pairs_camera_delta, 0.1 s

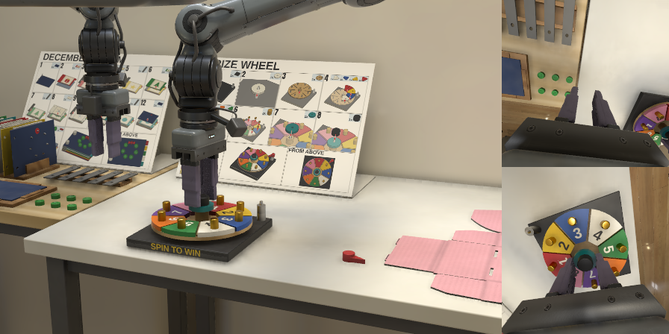R -87 50 1213, 1 97 25, -51 22 -83, 39. L -291 -34 1406, 1 97 24, 91 10 -40, 29. Base. Camera 421, -1 -97 -24

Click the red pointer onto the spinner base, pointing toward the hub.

R: position x=+0 y=-19 z=-4 | base forward=+0 left=+0 turn_left=+0.0
